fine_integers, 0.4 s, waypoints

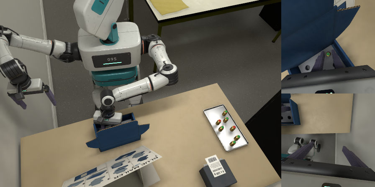R 354 -366 205, 0 0 -100, 0 -100 0, 128. L 518 -65 49, 41 -11 -91, -26 -97 0, 31. Base. Camera 913 22 1057, -54 10 -84, 15 99 2
35350,-36570,20477,-31415,18,-6,12800,51850,-6495,4916,29898,-3992,6607,3103,0,0,0

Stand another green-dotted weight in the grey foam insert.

35394,-36482,20480,-31416,25,-12,12800,50694,-3302,10496,29851,-3932,6575,3103,1,1,-12
